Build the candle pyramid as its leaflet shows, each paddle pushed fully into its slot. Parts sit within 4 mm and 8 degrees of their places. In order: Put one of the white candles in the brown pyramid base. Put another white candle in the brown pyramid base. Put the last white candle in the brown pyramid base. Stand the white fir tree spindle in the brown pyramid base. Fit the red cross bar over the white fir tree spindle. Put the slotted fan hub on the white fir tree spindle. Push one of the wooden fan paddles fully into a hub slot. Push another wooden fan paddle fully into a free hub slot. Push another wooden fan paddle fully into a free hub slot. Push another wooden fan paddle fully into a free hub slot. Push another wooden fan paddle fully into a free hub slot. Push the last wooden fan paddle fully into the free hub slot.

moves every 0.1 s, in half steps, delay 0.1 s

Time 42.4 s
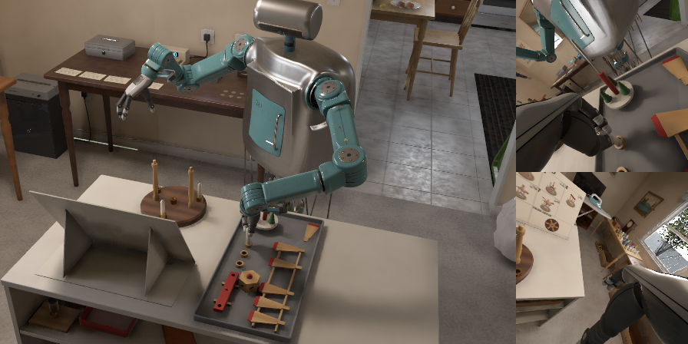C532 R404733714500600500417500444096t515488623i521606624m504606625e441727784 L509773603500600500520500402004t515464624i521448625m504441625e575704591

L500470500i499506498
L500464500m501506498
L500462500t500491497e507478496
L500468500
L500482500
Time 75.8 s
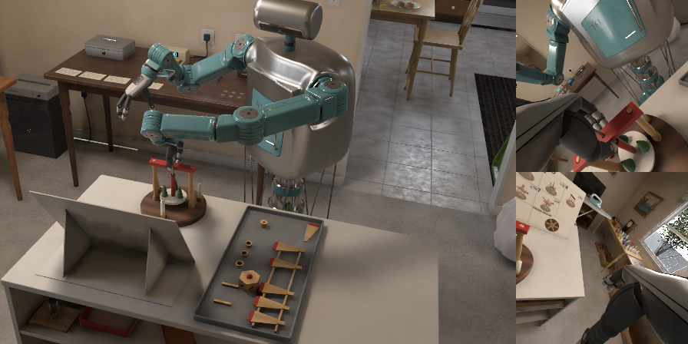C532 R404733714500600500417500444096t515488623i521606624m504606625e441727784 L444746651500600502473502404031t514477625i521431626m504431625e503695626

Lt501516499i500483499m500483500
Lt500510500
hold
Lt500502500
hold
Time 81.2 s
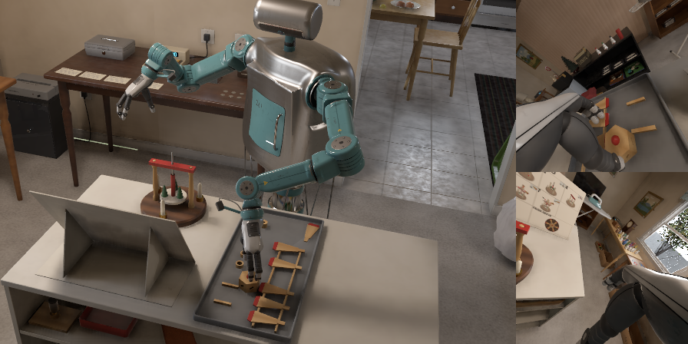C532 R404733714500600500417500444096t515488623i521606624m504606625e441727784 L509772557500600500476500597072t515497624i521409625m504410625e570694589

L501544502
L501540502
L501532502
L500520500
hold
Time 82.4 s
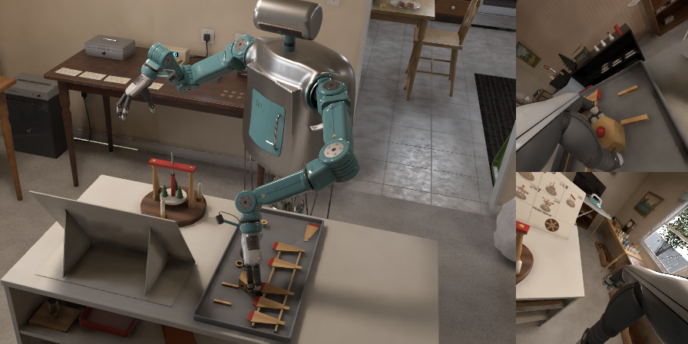C532 R404733714500600500417500444096t515488623i521606624m504606625e441727784 L509782558500600500476500597062t515493624i521416625m504415625e567699589

Lt500496500i500506500m500505500
Lt500496500i500505500m500505500
Lt500496500i500505500m500505500
Lt500501500i500499500m500505500
Lt500498500i500501500m501500500
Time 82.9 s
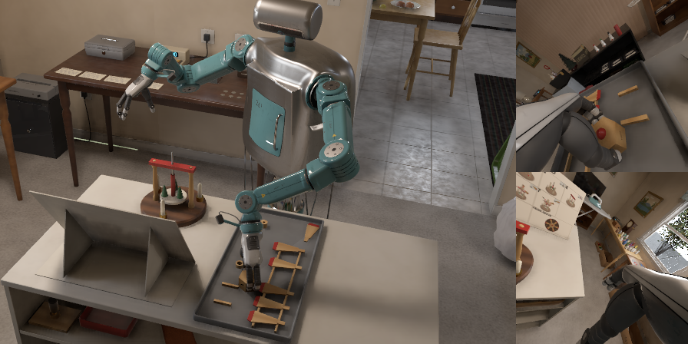C532 R404733714500600500417500444096t515488623i521606624m504606625e441727784 L509782558500600500476500597052t515489624i521423625m504422625e567699589

Lt500492500i500504500m500501500
Lt500486499i500507499m500502499
Lt501486499i500508499m500504499
Lt501486498i500509499m500506499
L500498500t501486498i500510499
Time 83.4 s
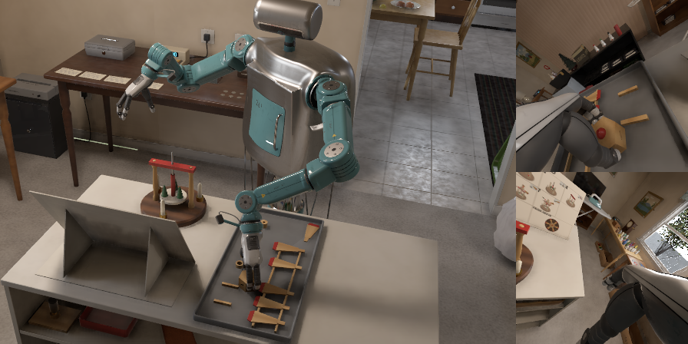C532 R404733714500600500417500444096t515488623i521606624m504606625e441727784 L509782558500600500476500597050t515487625i521423625m504422625e567699589

L500492500
L500482500
L500470500
L500462500e507478496
L500460500
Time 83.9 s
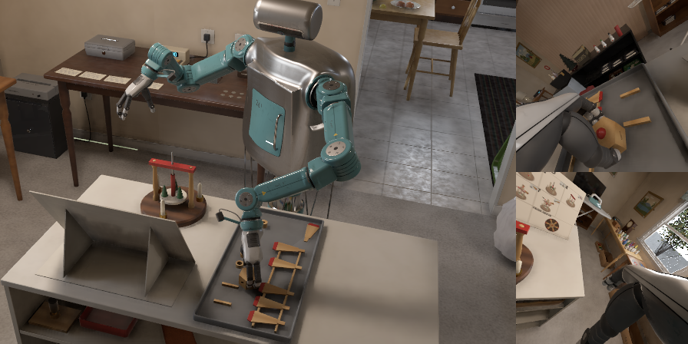C532 R404733714500600500417500444096t515488623i521606624m504606625e441727784 L509779558500600500476500597049t515487624i521424625m504423626e568698589

L500468500
L500482500
hold
hold
hold
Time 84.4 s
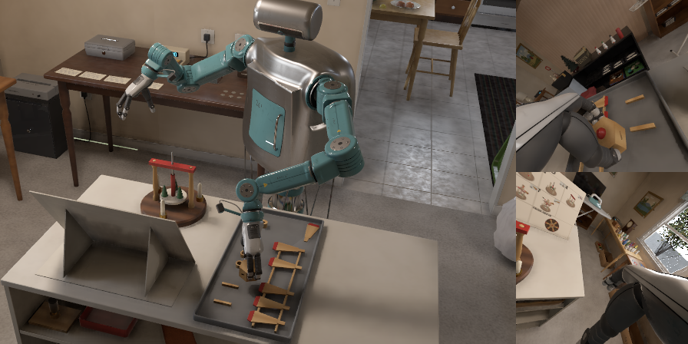C532 R404733714500600500417500444096t515488623i521606624m504606625e441727784 L509772558500600500476500597049t515487624i521424625m504423626e570695589

L487486518500504500500
L473470539500512500500
L457456560500518500500
L449450571500522500500
L444446576500524500500e470480499
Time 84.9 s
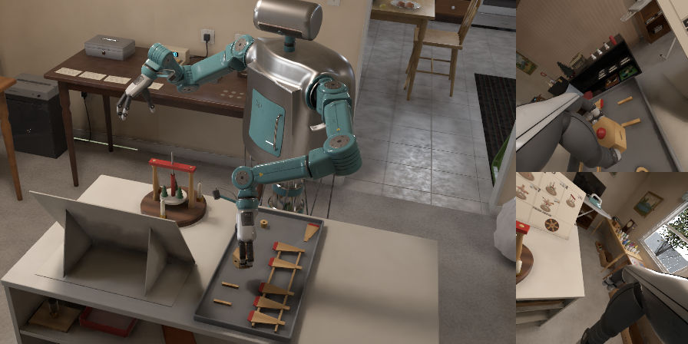C532 R404733714500600500417500444096t515488623i521606624m504606625e440727784 L503766567500600500485500599049t515487624i521424625m504423626e568693588

L444446576500524500500e464478500
L445446578500524500500e461480502
L444446578500524500500e457482504
L444446578500524500500e452480507
L444446578500524500500e448478509
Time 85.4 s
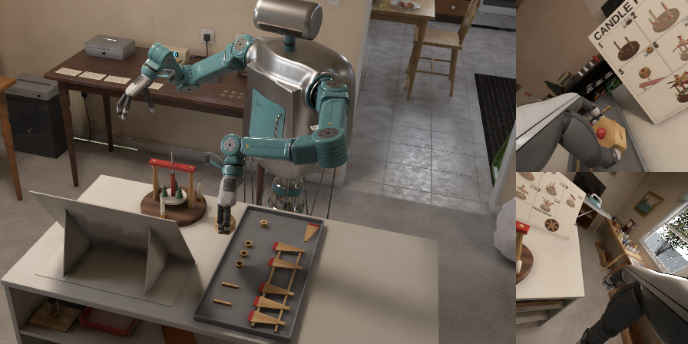C532 R404733714500600500417500444096t515488623i521606624m504606625e441727784 L488751587499600499507501600049t515487624i521424625m504423626e559688589

L444448578501522502500e446476512
L443448577501522502500e443476516
L443448577500524500500e439472520
L444450578500524500500
L442452579500524500500
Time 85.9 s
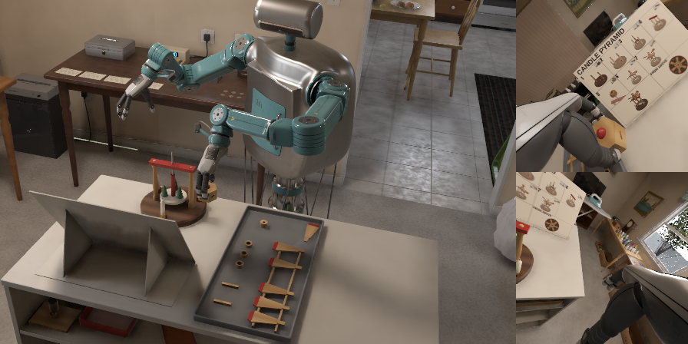C532 R404733714500600500417500444096t515488623i521606624m504606625e441727784 L473738607499600499528502596049t515487624i521424625m504423626e544682592

L441452578501524502500
L442456579501524502500
L441458582500524500500e438472541
L440464585500526500500e438476545
L438470586500526500500e441480548
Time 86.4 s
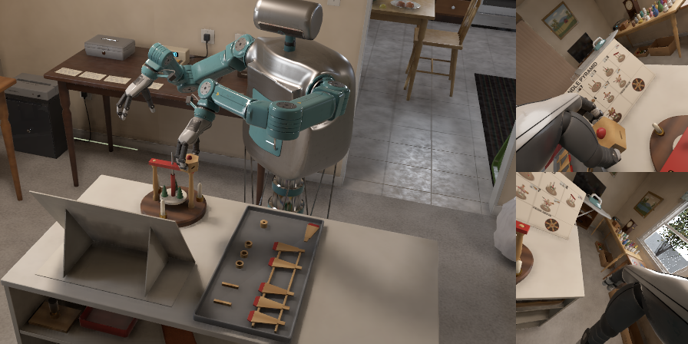C532 R404733714500600500417500444096t515488623i521606624m504606625e441727784 L457726628498600499548502588049t515487624i521424625m504423626e527676601

L439484587500526500500e442488553
L445496585498526501500t502486498i499509498
L455508570498522501500
L469514550498516501500
L484512526500510500500
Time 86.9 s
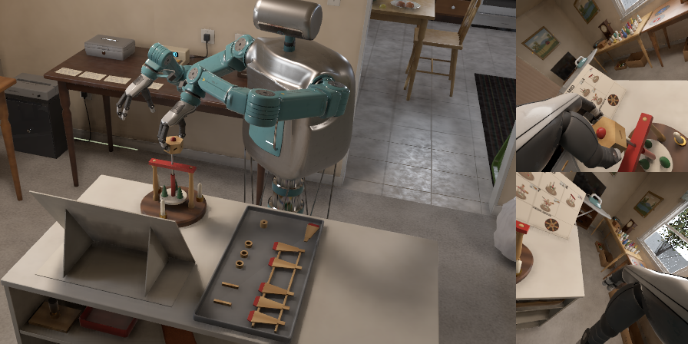C532 R404733715500600500417500444096t515488623i521606624m504606625e441727784 L443724648499600498566502575049t516487624i521424625m504423626e513674614

hold
L499500503
hold
L500500500
hold
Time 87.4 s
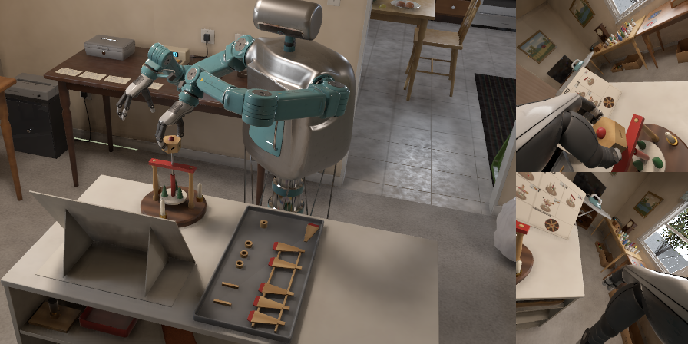C532 R404733714500600500417500444096t515488623i521606624m504606625e441727784 L442725651499600498568502573049t516487624i521424625m504423626e510675617

hold
hold
Lt500486499
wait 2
L500510500500504500500
L503520501497506499500
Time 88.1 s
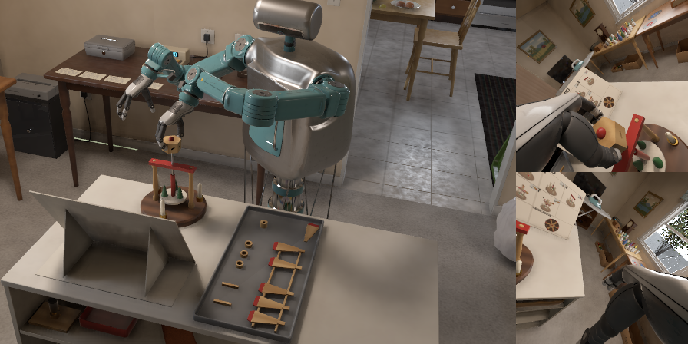C532 R404733714500600500417500444096t515488623i521606624m504606625e441727784 L442725651498600498568502573049t516487624i521424625m504423626e511675616

L503524501
L501522502499502498500
L500522500
L500522500
L500520500
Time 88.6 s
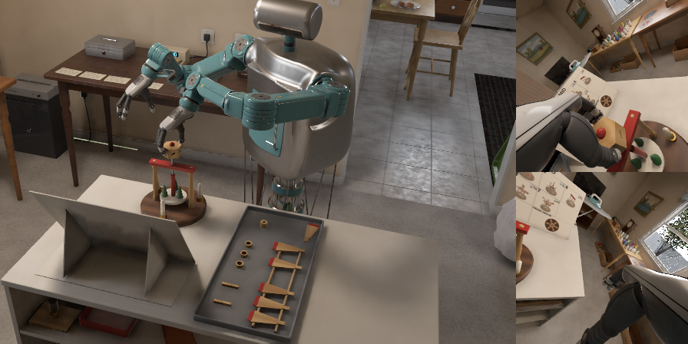C532 R404733714500600500417500444096t515488623i521606624m504606625e441727784 L442731651500600497570502571049t516487624i521424625m504423626e510678616

L500518500
L500512500t499486498i500509499e500500500
hold
hold
hold
